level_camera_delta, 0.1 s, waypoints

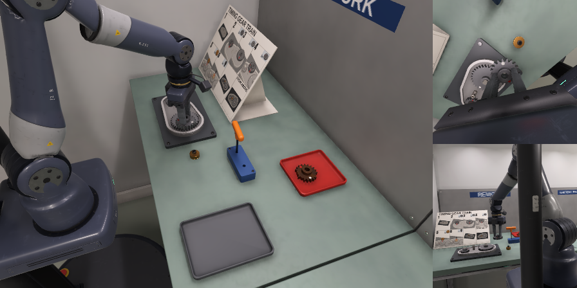R -109 553 697, 0 100 -1, -26 -1 -97, 29. Base. Camera 664, -1 69 72, 100 2 0

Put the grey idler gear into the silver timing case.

R487499545501526500471 B500500500
